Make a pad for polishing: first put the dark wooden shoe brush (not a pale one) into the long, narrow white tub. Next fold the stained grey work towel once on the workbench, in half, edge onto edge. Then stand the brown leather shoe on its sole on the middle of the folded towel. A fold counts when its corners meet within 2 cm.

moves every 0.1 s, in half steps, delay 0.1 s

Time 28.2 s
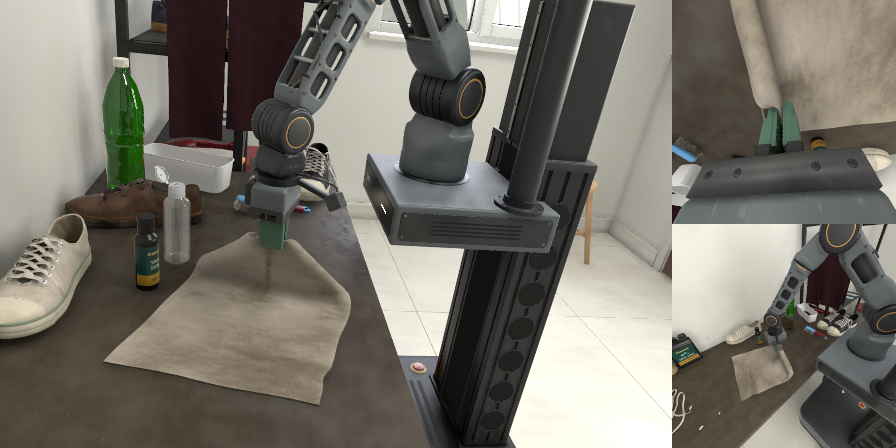C524 R483599446499600500478500402004e523483484

R478488417500496500500
R478494417
R480504417500496500500
R480512417
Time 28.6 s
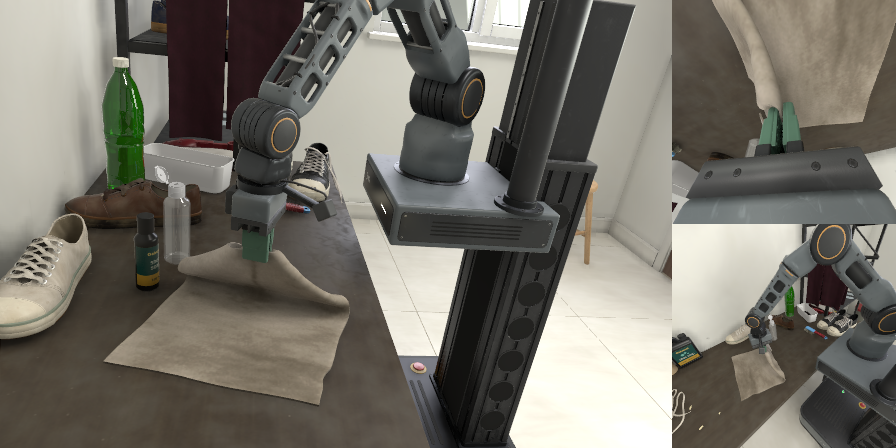C524 R479597428499600501480501402004e522489476

R480524419498496500500
R479534423
R482544430498496500500
R485550438
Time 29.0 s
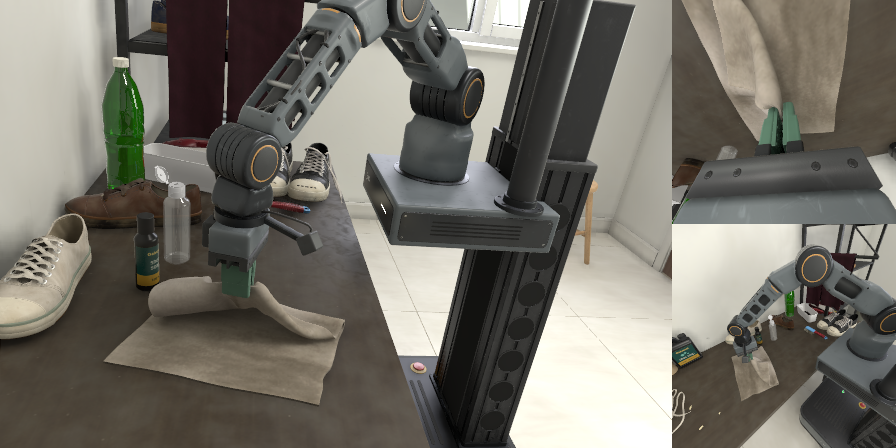C524 R475603411500600501483501401004e519501466

R488552455
R491550468
R494548477
R495548481
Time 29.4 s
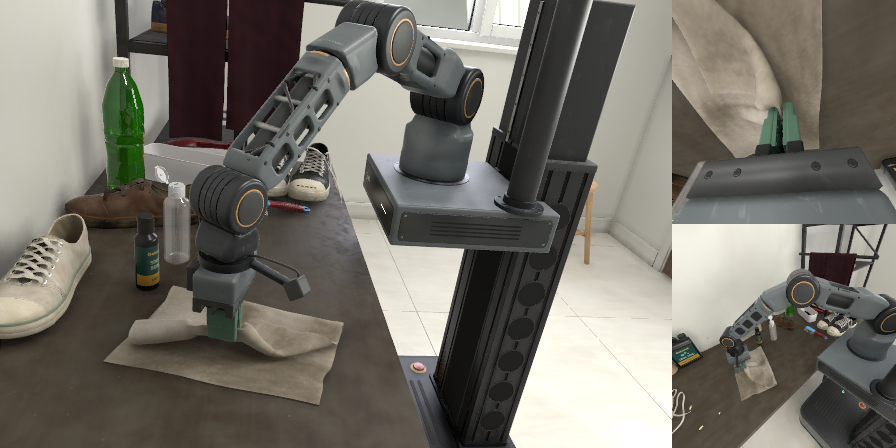C524 R473614402500600501484501401004e516516459

R496538487
R497524491
hold
hold
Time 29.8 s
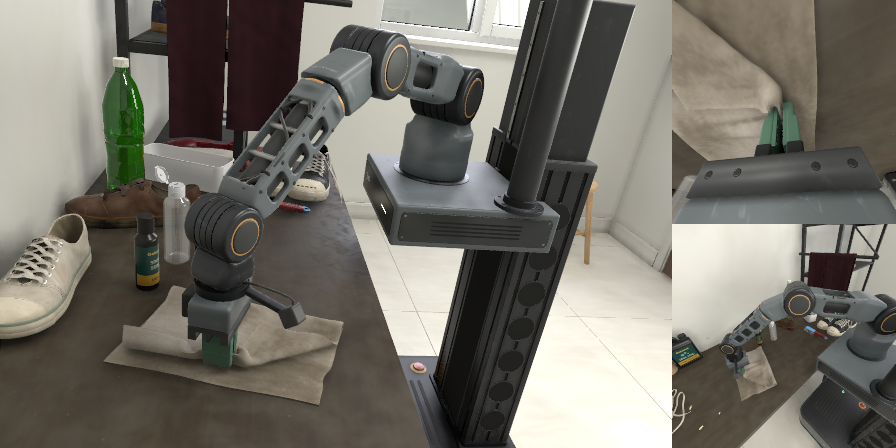C524 R472621399500600500484500401004e515525457

hold
hold
hold
hold
hold
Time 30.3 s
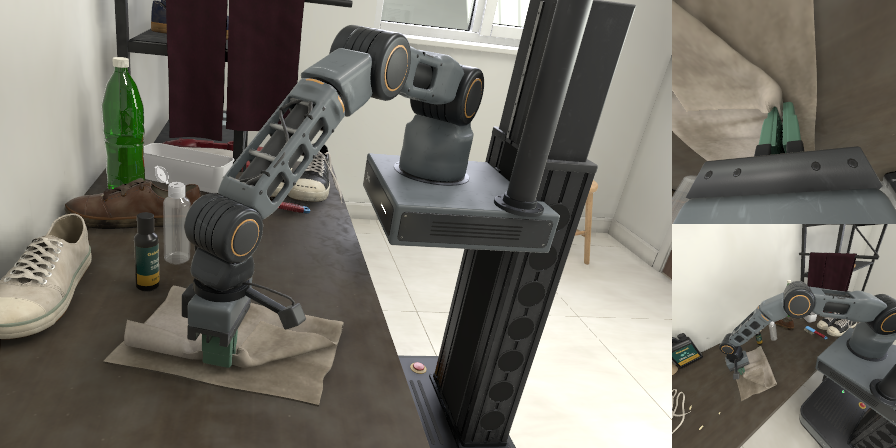C524 R472621399500600500484500401004e515525457

hold
hold
hold
hold
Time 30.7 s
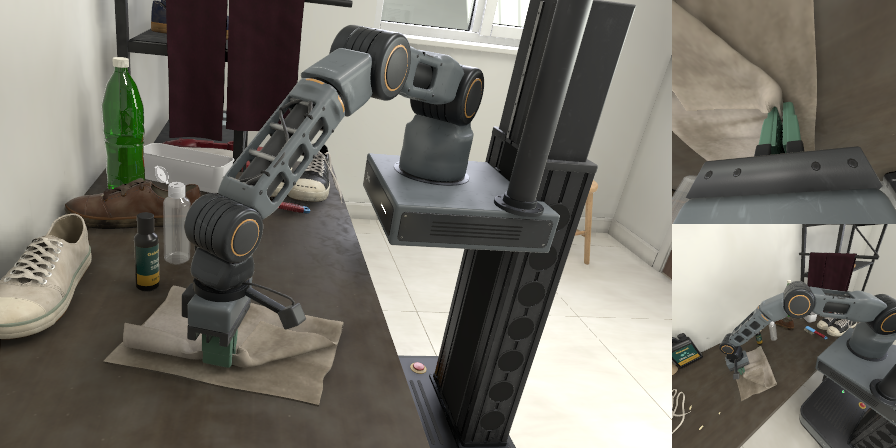C524 R472621399500600500484500401004e515525457

hold
hold
R500502500500500500520
hold
R500500500
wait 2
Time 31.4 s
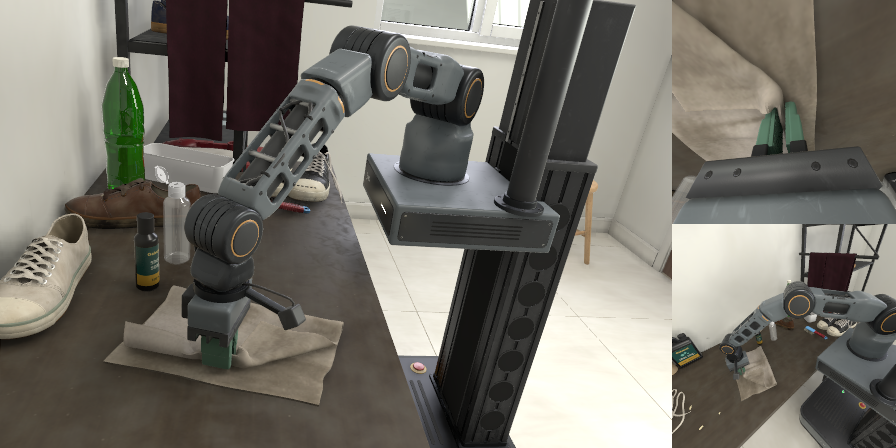C524 R472621399500600500484500401013e515525457

hold
R497500491
R496498477
R497484473
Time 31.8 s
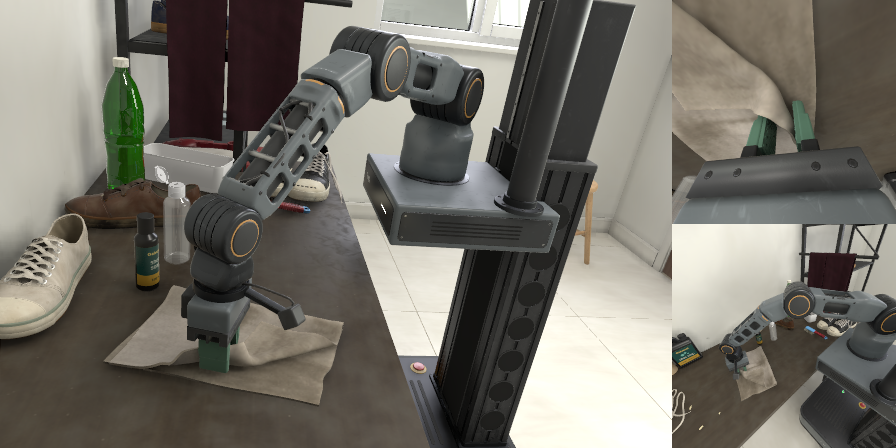C524 R472621399500600500484500401024e515526456

R499456484
R507446507500490500517
R518458536500472500500
R528478560500458500500
